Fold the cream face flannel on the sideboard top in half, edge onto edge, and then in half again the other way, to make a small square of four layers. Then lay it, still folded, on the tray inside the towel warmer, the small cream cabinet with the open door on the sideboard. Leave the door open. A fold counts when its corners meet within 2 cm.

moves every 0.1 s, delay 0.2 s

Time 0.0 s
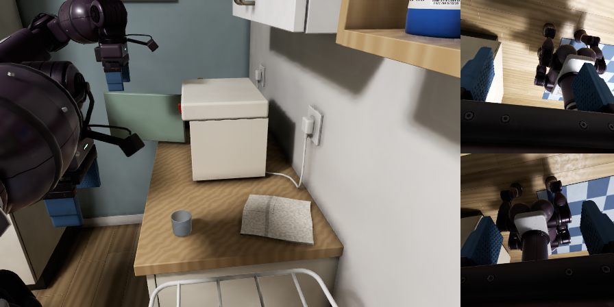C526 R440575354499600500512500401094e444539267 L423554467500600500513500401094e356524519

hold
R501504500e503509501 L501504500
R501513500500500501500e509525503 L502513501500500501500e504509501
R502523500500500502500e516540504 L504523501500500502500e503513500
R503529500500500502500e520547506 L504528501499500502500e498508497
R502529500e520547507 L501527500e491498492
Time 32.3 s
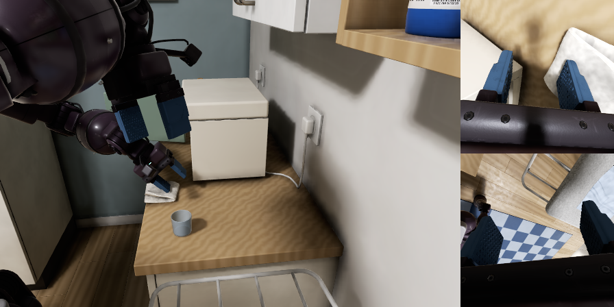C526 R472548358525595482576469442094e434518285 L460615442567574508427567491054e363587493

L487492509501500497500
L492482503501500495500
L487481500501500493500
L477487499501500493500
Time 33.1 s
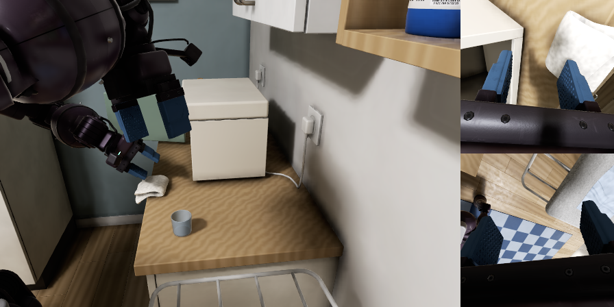C526 R473548358525595482576469442094e434518285 L439607445581558510442581493055e343586502

L478521498501500491500
L485525498501500491500
L493527499501500492500
L498526500501500494500
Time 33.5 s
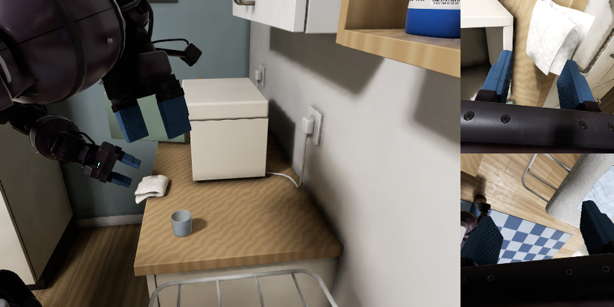C526 R473548358525595482576469442094e434518285 L431615445587547511453588494055e328592499

L500516500501500496500
L500506500
hold
hold
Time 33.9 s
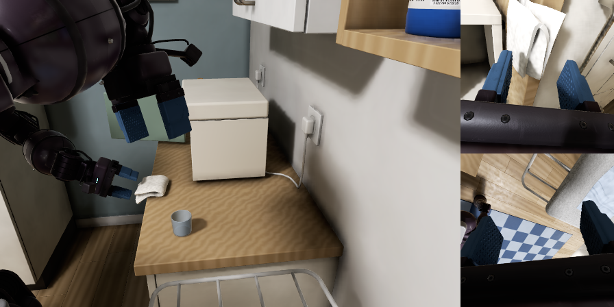C526 R473548358525595482576469443094e434518285 L431622445590542511459591495055e323596495

L504502500500500501509
R500501500 L508504501500500500515
L512504501500500500500
L513504502
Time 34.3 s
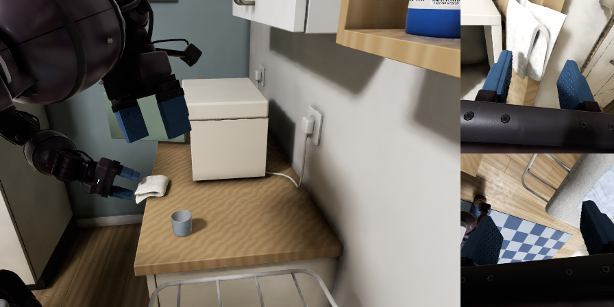C526 R473548358525595482576469442094e434518285 L432622445590542511459591495055e324597495

L515502502
L516502502
L515501502
L513499502500500500490
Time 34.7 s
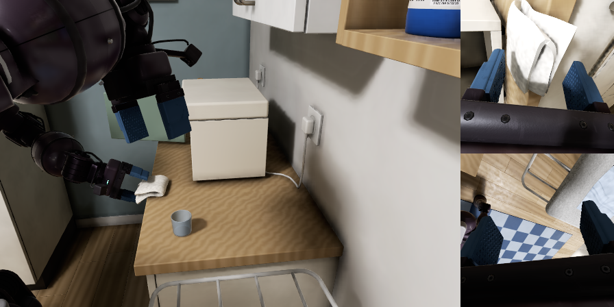C526 R472548358525595481576469443094e434518285 L439623446590542511458591495070e329597494

L507496501500500501500
L501495500500500502476
L498495500500500503500
L498496500499500504462
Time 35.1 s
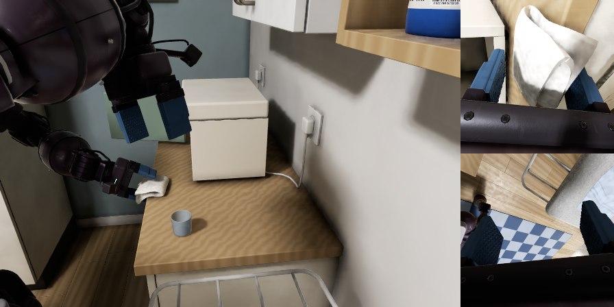C526 R473548358525595481576469443094e434518285 L442622446590543511457590495070e333597494

L498496499499500505500
L498498499499500505474
L498500500500500503500
L498501501500500502500
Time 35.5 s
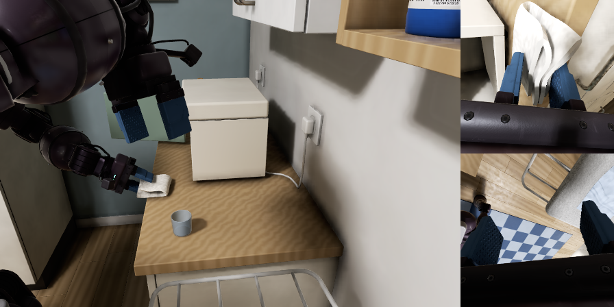C526 R473548358525595482576469442094e434518285 L441621446586550511451587494020e335594496

hold
L500500500500500501500
L500500499500500501490
L500500500500500500490
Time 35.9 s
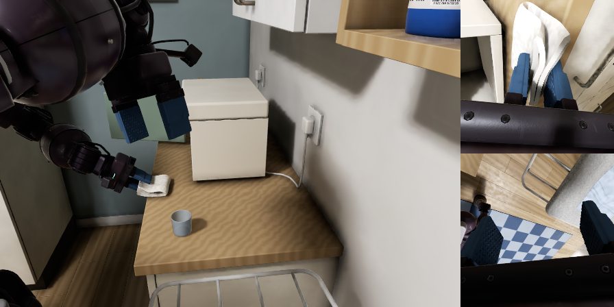C526 R472548358525595481576469442094e434518285 L441621446585551511449586494020e335593497

L499501500500500500494
L499501500500500500494
L500500500500500500494
hold
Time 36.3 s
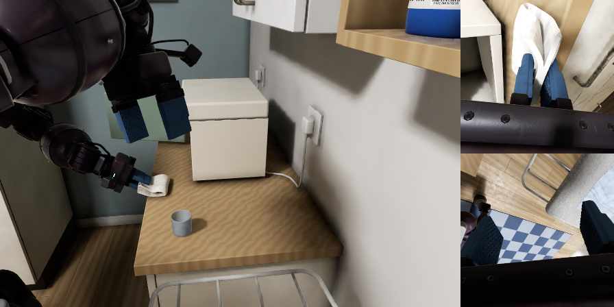C526 R472548358525595482576469442094e434518285 L441621446585551511449586494013e335593497

hold
L500501500500500500495
L500498500500500500495
L500487503500500499495
L502474508501499496500
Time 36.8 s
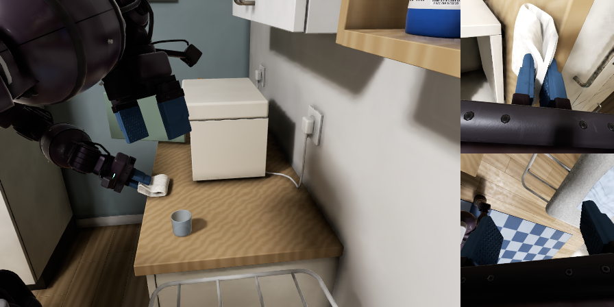C526 R472548358525595482576469442094e434518285 L441621446585551511449586494011e335593497

L505465519502497490500
L507464528502495486500e490489509
L504477520501497490500
L502491507
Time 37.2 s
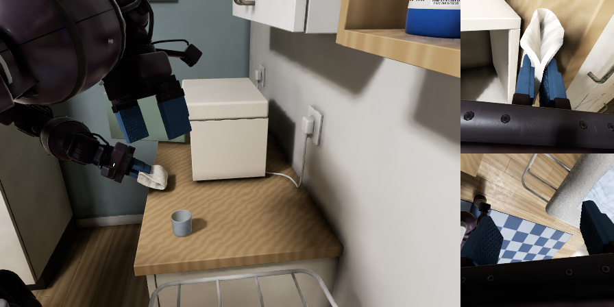C526 R472548358525595482576469442094e434518285 L442609452589543514457590494010e334589501

hold
L501500500500499499500
hold
hold
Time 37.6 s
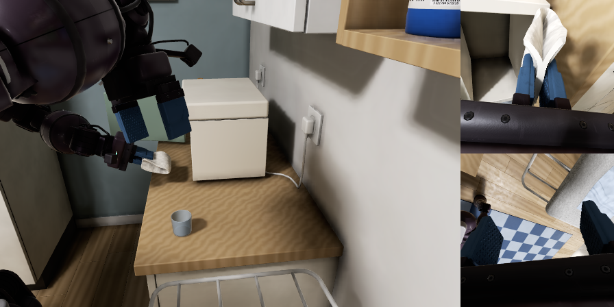C526 R473549358525595481576469442094e434518285 L443605455591538516463592493010e333588502

L514496517501496498500
L528493534501492497500
L536492538500492497500
L537494534500494498500
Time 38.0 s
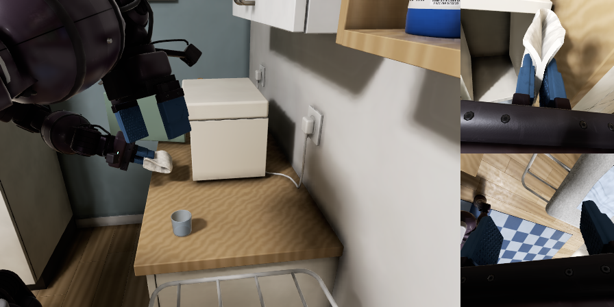C526 R472548358525595482576469442094e434518285 L447604460591536520464593493010e336587502

L540494530501496497500
L543497526501498497500
L544500520
L544502516
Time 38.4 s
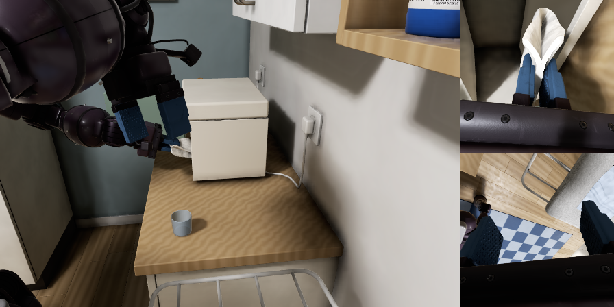C526 R472548358525595481576469442094e434518285 L464601475590533528468594491010e347585501

L542504514
L538507512500500500500
L530511509499500502500
L521514506498500505500
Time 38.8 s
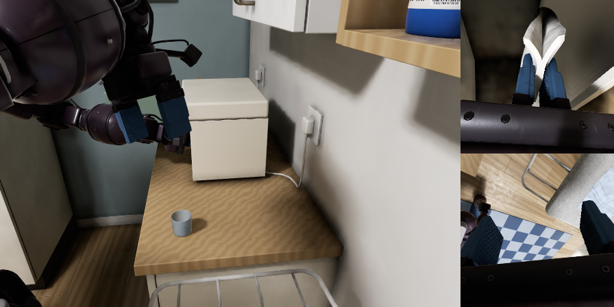C526 R472548358525595481576469443094e434518285 L485603483590533528468594490010e361584496

L511516503498500507500
L504514501498500507540
L501504500498500505540
L502493501499500502540
